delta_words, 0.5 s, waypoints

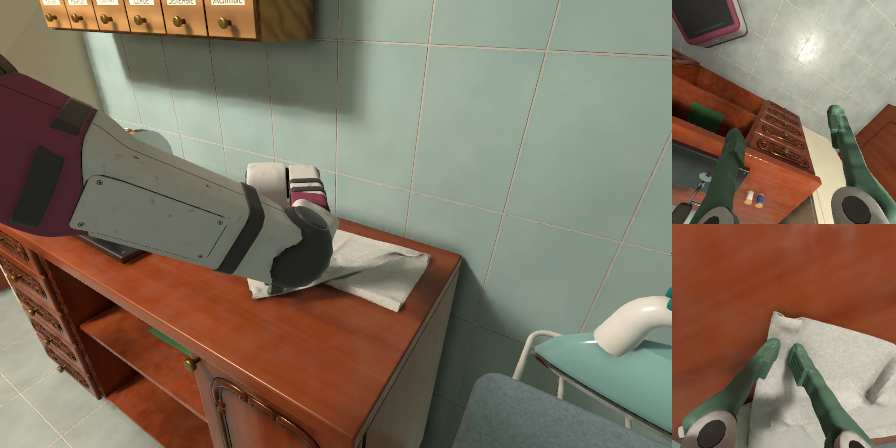R -113 449 568, -1 100 3, -34 -4 94, 12. L -953 256 564, 0 100 0, -97 0 -23, 100. Camera 465, 1 49 87, 100 -1 0

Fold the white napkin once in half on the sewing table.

R right 4 down 3 near 9 tipaway 1 close 12 L away 1
